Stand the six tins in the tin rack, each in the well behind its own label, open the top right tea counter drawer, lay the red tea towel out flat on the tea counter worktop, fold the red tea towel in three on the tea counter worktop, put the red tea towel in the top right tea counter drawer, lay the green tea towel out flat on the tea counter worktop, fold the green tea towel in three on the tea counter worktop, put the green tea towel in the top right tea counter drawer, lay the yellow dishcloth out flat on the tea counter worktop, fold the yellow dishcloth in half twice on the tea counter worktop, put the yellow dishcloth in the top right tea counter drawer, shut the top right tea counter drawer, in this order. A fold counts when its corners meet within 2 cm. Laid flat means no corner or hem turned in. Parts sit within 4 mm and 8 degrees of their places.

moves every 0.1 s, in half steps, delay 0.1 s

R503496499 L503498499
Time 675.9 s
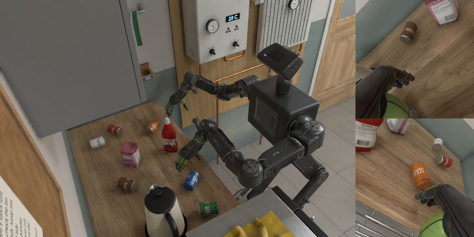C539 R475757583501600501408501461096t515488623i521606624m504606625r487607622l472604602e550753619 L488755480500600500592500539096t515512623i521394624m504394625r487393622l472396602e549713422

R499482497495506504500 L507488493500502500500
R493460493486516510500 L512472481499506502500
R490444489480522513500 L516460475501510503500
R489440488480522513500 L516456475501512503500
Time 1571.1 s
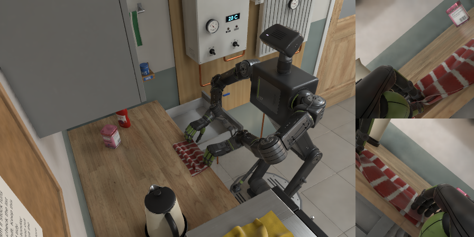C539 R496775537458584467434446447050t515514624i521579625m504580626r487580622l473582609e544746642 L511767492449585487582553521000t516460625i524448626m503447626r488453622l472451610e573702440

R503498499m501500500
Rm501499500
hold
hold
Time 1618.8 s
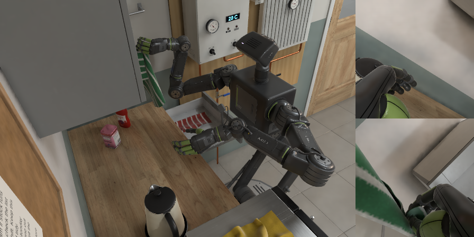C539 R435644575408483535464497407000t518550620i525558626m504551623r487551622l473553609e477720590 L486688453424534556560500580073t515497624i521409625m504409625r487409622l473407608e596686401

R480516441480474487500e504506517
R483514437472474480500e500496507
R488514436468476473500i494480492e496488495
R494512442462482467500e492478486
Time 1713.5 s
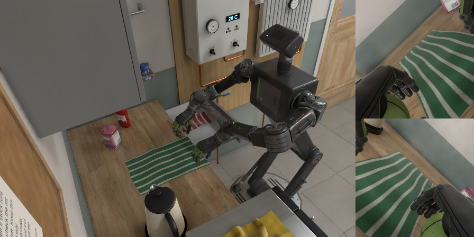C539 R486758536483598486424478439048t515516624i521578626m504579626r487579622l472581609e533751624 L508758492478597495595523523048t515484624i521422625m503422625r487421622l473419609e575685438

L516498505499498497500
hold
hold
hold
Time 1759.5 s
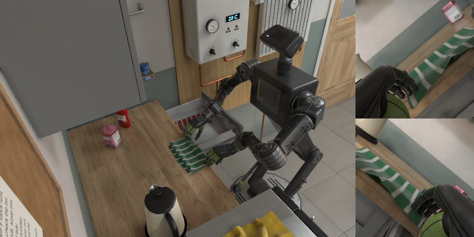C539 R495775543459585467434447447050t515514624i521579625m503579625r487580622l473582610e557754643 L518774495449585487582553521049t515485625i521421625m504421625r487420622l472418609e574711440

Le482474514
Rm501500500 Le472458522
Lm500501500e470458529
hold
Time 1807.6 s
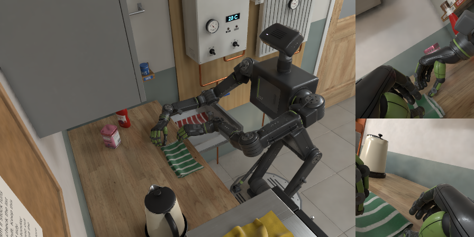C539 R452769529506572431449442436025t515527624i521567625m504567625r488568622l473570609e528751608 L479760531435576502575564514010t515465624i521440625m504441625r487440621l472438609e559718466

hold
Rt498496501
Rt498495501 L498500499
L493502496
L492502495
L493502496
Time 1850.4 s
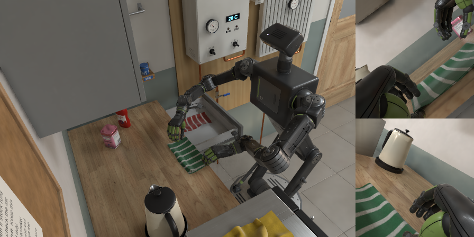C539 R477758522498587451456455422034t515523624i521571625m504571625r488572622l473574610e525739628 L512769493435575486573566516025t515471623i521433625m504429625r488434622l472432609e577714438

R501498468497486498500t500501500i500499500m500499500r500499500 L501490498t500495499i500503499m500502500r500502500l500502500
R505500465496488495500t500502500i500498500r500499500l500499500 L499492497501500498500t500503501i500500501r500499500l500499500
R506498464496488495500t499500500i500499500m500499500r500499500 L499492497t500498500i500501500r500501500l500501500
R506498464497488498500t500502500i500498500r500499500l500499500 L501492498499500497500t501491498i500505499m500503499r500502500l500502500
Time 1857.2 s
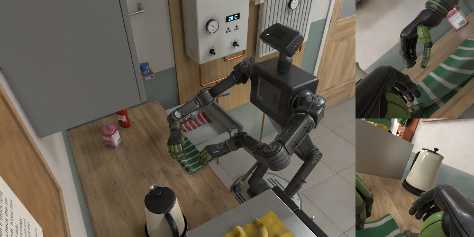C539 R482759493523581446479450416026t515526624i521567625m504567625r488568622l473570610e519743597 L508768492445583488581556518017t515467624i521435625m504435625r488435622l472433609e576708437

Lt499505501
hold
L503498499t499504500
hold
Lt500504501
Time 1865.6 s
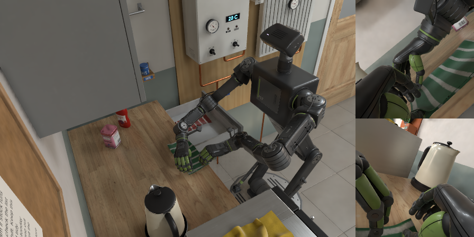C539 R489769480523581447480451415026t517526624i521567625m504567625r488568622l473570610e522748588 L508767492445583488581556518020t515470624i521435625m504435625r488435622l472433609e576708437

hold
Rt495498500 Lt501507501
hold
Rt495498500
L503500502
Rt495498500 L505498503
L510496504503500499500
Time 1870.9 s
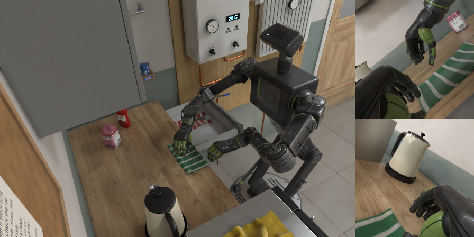C539 R485757499496590457453461421036t515522624i521572625m504572625r488573622l473575610e521745609 L519762493446583489581555518021t515471624i521435625m504435625r488435622l472433609e580707434

R504500550510516504500t500498500i500502500m500502500r500502500l500502500 L494492499501498491500t500504500i500496500m500496500r500496500l500496500
R503500552510516504500 L494492499501500491500r500497500
R504502554511518502500t500498500i500502500m500502500r500502500l500502500 L494492499504500490500t500505500i500495500m500495500r500496500l500496500e498478499
R506502555509518501500t500498500m500502500 L493492500504498490500
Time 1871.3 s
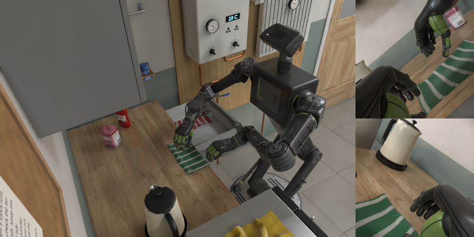C539 R485758510489593465444465425040t515520624i521574625m504574625r488575622l473577610e524745616 L517761493452587489585550519029t515475624i521431625m504431625r488430622l472429609e579703434

R506504558508518503500t500497500i500502500m500502500r500502500l500502500 L493490500502498489500t500505500i500495500m500495500r500495500l500495500
R507504561510518504500m500502500 L496492500502500489500m500497500
R509506562511518502500t500498500i500502500m500502500r500502500l500502500e515488545 L494492499502500489500t501505500i500496500m500496500r500495500l501495500
R509506565511516502500 L494492499502500489500r500497500
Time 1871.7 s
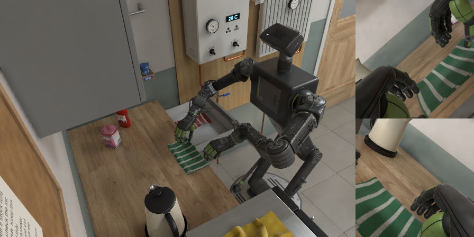C539 R486759523483595473435469431045t515517624i521577625m504577625r488577622l473579610e528744625 L516760493459591490588542521040t514480624i521426625m504426625r488425622l472423609e579700434

R510510567511516502500t500498500i500502500m500502500r500502500l500502500 L494492499502500489500t500505500i500496500m500496500r500496500l500496500
R508512571510518504500r500502500 L494492499502498489500t500503500m500497500
R506508555506514501500 L496492500501498494500
R505502526504506500500 Li500499500
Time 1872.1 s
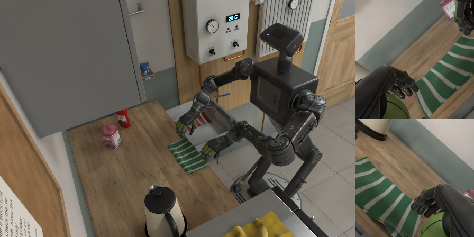C539 R487761538479596481427472438049t514515624i521579625m504579625r488579622l473581610e533741636 L514759493466594491591535522049t515485624i521422625m504421625r488421622l472419609e578697434

hold
L502498497500500500500
R504498498500500500500
L503498499
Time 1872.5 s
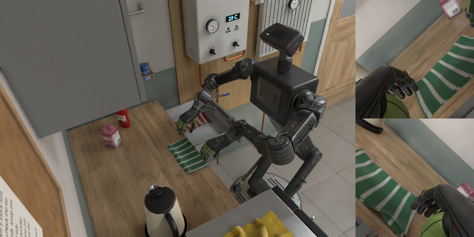C539 R487762540478596483426473439049t514515624i521579625m504579625r488580622l473581610e533741636 L514759493467594491591535522049t515486624i521421625m504421625r488420622l472419609e578697434

hold
hold
hold
hold
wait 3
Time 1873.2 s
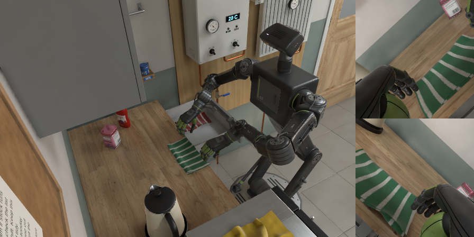C539 R488762540478596483426472439049t514515624i521579625m504579625r488580622l473581610e533741636 L514759493467594491591535522050t515486624i521421625m504421625r488420622l472419609e578697434

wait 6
Re498500499 Le491474506
Le483448515
Le481442523
Le481446526
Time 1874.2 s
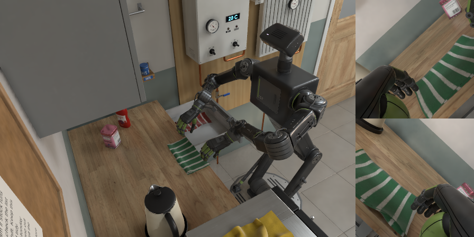C539 R488762540478596483426472439049t514515624i521579625m504579625r488580622l473581610e533741636 L514759493466594491591535522050t515486624i521421625m504421625r488420622l472419609e575689437

L503498499e487462520
Le494482510
hold
hold
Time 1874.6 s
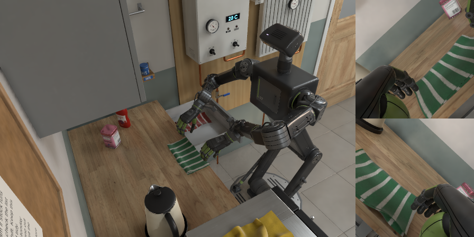C539 R488761540478596483426472439049t514515624i521579625m504579625r488580622l473581610e533741636 L514759493467594491591535522050t515486624i521421625m504421625r488420622l472419609e574683440

hold
hold
Re507514493
Re518534483
Re526546474
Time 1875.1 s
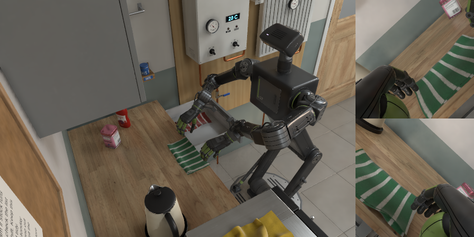C539 R488762540479596483426472439049t514515624i521579625m504579625r488580622l473581610e534744635 L514759493467594491591535522050t515486624i521421625m504421625r488420622l472419609e574683440

Re529550469
Re532550464
Re525538471
R502498501
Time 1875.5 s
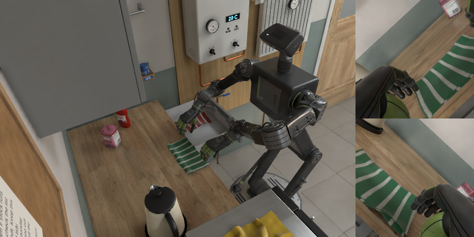C539 R488762540479596482426472439049t514515624i521579625m504579625r488580622l473581610e541754628 L514759493467594491591535522050t515486624i521421625m504421625r488420622l472419609e574683440

L503498499
hold
hold
R506504494 L499504502501500498500
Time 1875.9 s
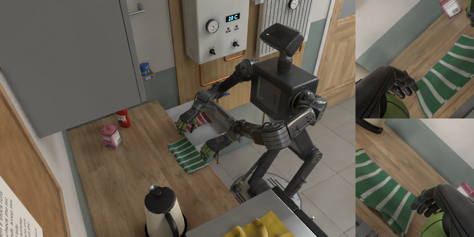C539 R488762540478596483426472439049t514515624i521579625m504579625r488580622l473581610e541754628 L514759493467594491591534522050t515486624i521421625m504421625r488420622l472419609e574683440

R510508492 L495510504502500497500
R510512492 L494514506502500497500
R511512493 L494514506502500497500
R509512494 L497512505502500497500
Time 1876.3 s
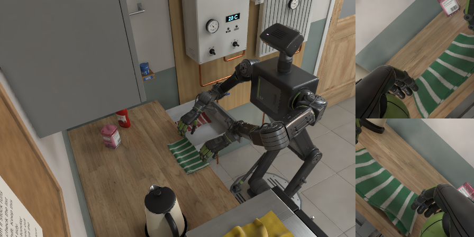C539 R489764539479596483426472439049t514515624i521579625m504579625r488580622l473581610e543756627 L513762494469595492592532523050t515486624i521421625m504421625r488420622l472419609e572685441

R508512495 L497512505500500496500
R507512497 L498514503
R507512497 L499516502502500497500
R504512498 L500514500502500497500e496502502
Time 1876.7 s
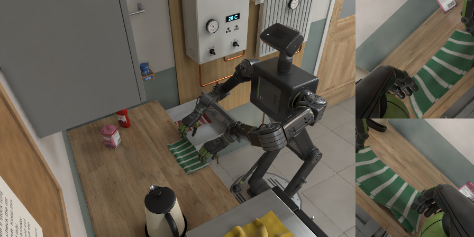C539 R490767538478596483426472439049t514515624i521579625m504579625r488580622l473581610e544757627 L512766495472596493593529523050t515486624i521421625m504421625r488420622l472419609e571688442

R503514499 L500514500
R503514499 L502514501
R503516499 L503516499
R501514498 L503514499
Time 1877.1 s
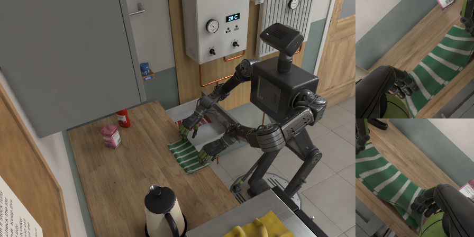C539 R490771538478596483426472439049t514515624i521579625m504579625r488580622l473581610e546757628 L511769495473596494593528523050t515486624i521421625m504421625r488420622l472419609e570689442

R503512499 L503514499
R503506499 L503508499
L503502499
hold
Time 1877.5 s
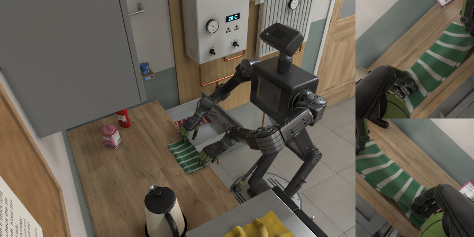C539 R490773538478596483426472439049t514515624i521579625m504579625r488580622l473581610e547758628 L511771495473596493593528523050t515486624i521421625m504421625r488420622l472419609e570691443

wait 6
R502500501 L503498499501502498500
L503500499
R502500501
R503502502498500499500m499500500
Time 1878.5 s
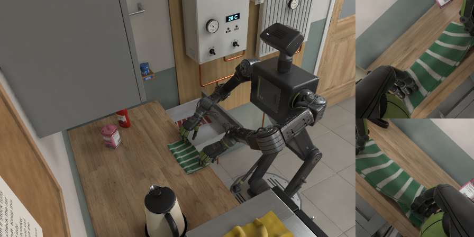C539 R490773538478596482426472439049t514515624i521579625m504579625r488580622l473581610e547758628 L512771495474596494594527522050t515486624i521421625m504421625r488420622l472419609e570691442

R505502503497502501500 L506502501498500503500
R508502505495502504500 L510504504497500508500
R510502506496500507500 L510504504497500508500
R510502506495500508500 L510502504497500508500
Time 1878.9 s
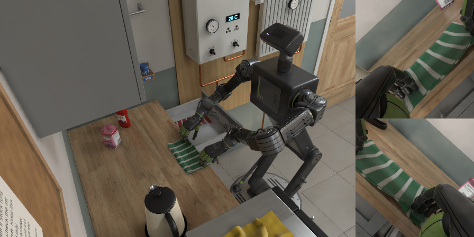C539 R491773539476595480427468440050t514515624i521579625m503581625r488580622l473581610e550758630 L512772495469595493592531522050t515486624i521421625m504420625r488420622l472419609e570693442

R510504504493500507500m500498501 L511502505499498509500
R510502504494502506500 L511502505499498509500
R511502505494502506500m501497500 L510502504499500509500e505528496
R511504505496500507500 L510504504496500510500m500502499e507536493
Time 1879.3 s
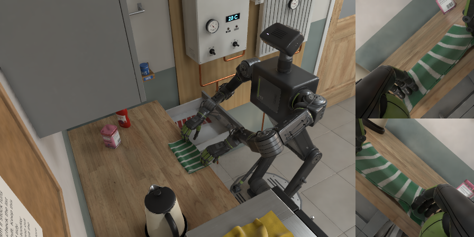C539 R492774540470592475428461442050t514515624i521579625m504581626r488580622l473581610e555759632 L514773496463593491590538522050t515486624i521421625m504420625r488420622l472419609e570697442

R510504504496500507500 L511502502496500510500e504528498
R508504505495500508500 L511502502499500509500
R508504505493502507500m500497500 L508502503499500509500
R511504505494502506500 L508502503497498508500e504530500
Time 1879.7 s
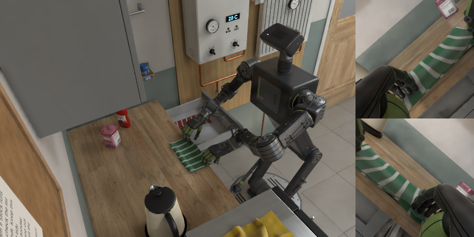C539 R494775541465589471430455444050t514515624i521579625m504580626r488580622l473582610e561760634 L515773497457590490587544521050t515486624i521421625m504421625r488420622l472419609e571702442

R510504504494500506500m500496499 L510502504496498510500m501502500e507534497
R508504505496500507500 L510502504498500511500e507528497
R508504505496502507500 L510502504499500509500m500501501e503522502
R508504505496502507500 L508502503497500508500
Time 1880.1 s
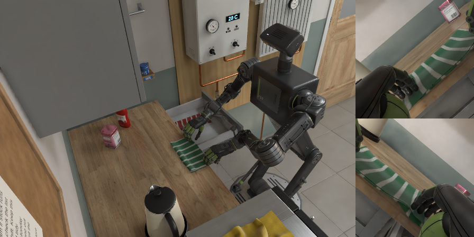C539 R495775542460586468433449446050t514515624i521579625m504579625r488580622l473581610e567761636 L517774497451586488584550521050t515486624i521421625m505421625r488420622l472419609e572708442

hold
L503500499
hold
Rm499497500
Lm500502500
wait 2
Lm499503499e494494506
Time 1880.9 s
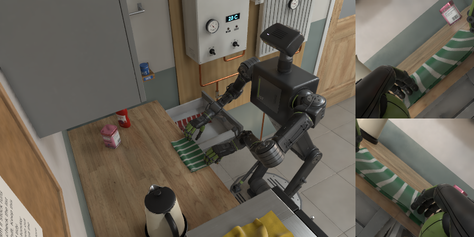C539 R496775542458585467434447447050t514515624i521579625m504579625r488580622l473581610e569761636 L517774498449585487583552520050t515486624i521421625m504420626r488420622l472419609e572709442

Le483478515
R502500501 Le477468521
L501498498500498500500e483476515
Le493492507
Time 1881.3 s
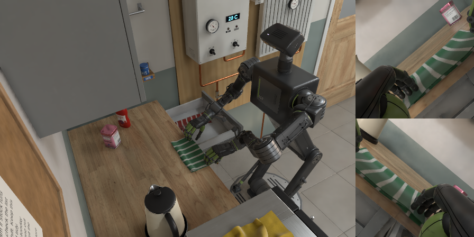C539 R496775542458585467434447447050t514515624i521579625m504579625r488580622l473582610e569762636 L517774498449585487583552520050t515486624i521421625m504421625r488420622l472419609e568704445

hold
R500500500500500500500 L503500499
hold
R502500501
R500502500497500501500t501503500i500499500m500498500r500494500l500494500 L503500499501500503500t500497500i500501500m500501500r500506500l500506500
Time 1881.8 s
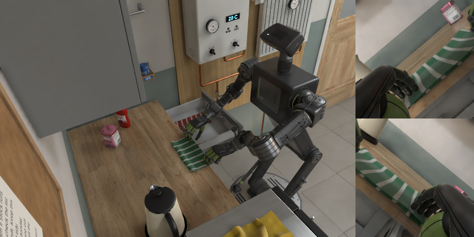C539 R496775542458585467434447447049t514515624i521579625m504579625r488580622l473582610e569761636 L517774497449585487582553521050t515486624i521421625m504421625r488420622l472419609e568704446

R498502499494500506500t501508499i500496499 L500502500498500511500t500491499i500505500m500502500
R499504497491502511500t501503500i500498500m500499500r500495500 L498502499497500517500t500497500i500502500m500501500e503530502
R499504497490502513500t501511498i500494499m500496499r500497500l500497500 L498502499497500517500t501489498i500507499m500504499r500503500l500502500e508536498
R499504497490500513500t500501500i500500501m500499500 L498502499497500517500t500500501i500502500m501500500l500502500e510538499
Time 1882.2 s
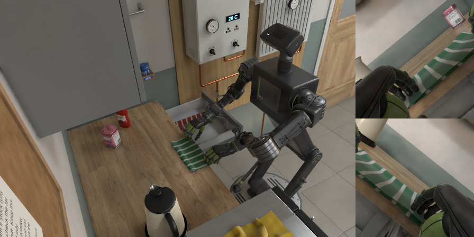C539 R495776541454580463437440450042t515520624i521576625m504578625r488574622l473576610e574763634 L516774497442580485578559520042t515480624i521423625m504422625r488426622l472424609e569709446

R499504497490500513500t500510499i500495500m500496500r500498500 L498504499496500518500t500491499i500506499m500503500r500502500
R498502499490500513500t499498501m500496500 L498502499497500517500t499501501i500504500m500504501e508534503
R497500498491500511500i500496500m500495500 L498500499496500514500
R498500496492500509500t500499501i500496500m500495500r500496500l500497500 L498498499497500512500t500500501i500504501m500504501r500503500l500504500e511526497
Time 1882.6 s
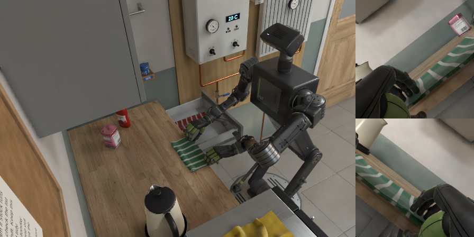C539 R494776541447573457443431455033t515525624i521573625m504574625r488572622l473574610e580766631 L515774497433572483570569519033t515475624i521427625m504426625r488428622l472426609e570716446

R498498496494500510500i500496500m500496500 L496498500497500512500i500504500m500505500
R498498496495500508500t500504500i500495500m500495500r500496500l500496500 L497496498497500508500t500497500i500505500m500506500r500504500l500504500e512520496
R498498496m500495500 L498496499t500497499i500503499m500502499r500505500l500505500e513514491
R499496497t500504500i500495500m500495500r500497500l500496500 L498496499t501490498i500506499m500503499r500505500l500505500e513512491
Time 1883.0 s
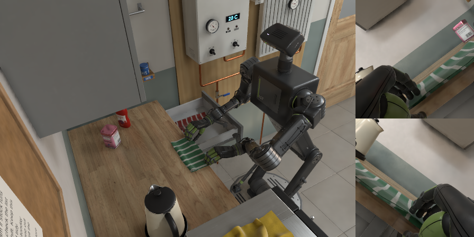C539 R493775540443567453447426458029t515526624i521569625m504570625r488568622l473571610e584767629 L514774497428567482565574517028t515474625i521431625m504431626r488432622l472430609e572719446

R499496497t500501500i500499500m500499500r500496500l500495500 L498496499t500498500i500501500m500501500r500504500l501504500e511512493
R497496498502500497500t500508498i500495499m500498499r500495500l499495500 L498496499501500498500t500493498i500504499m500503499e513510491
R498494496504500493500t500502500i500498500m500499500r500495500l500496500 L498494499501500494500t499501501i500503501m500504501e512502489
R498492496508500491500t501509498i500495499m500497500r500497500 L498492499502500489500t499499501r500502500l500502500e510496487
